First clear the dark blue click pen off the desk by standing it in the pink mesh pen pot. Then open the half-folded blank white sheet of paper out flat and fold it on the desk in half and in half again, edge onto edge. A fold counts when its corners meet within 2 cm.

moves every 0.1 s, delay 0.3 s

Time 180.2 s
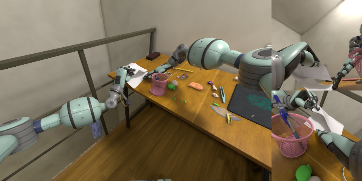C538 R538597388498598479409507542029t555604574i527643597m504653602r483645598e587533313 L501573384557516581514595471000t510460625i517451625m506456565r490458557e407581295

L502508493498501505500
L502507494498501506500
L502507495498501506500
L501507496497501506500
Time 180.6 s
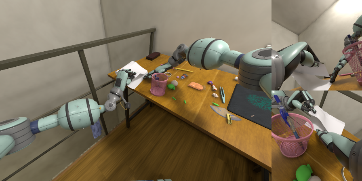C538 R538597388498598479409507542029t555604574i527643597m504653602r483645598e587533313 L501576382557521580507595469000t510460625i517451625m506456565r490458557e405580295

L499507498496500506500
L499507498496500506500
L499507498495501506500
L499507498495501506500
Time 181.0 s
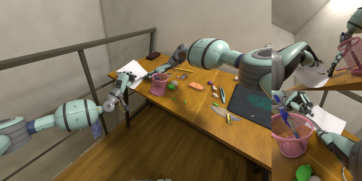C538 R538597388498598479409507542029t555604574i527643597m504653602r483645598e587534313 L502580380555529578499594466000t509459625i517451625m506456565r490458557e403579294

L498506499495501506500
L499506499496501505500
Rm499488511 L499505499497501504500t506488497
L500503499498500503500
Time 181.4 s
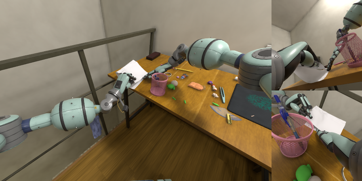C538 R538597388498598479409507542029t555604574i527643597m504653602r483645598e587534313 L501583380553539575490591460000t509459625i517451625m506456565r490458557e401576294

hold
hold
Rm498488512
hold
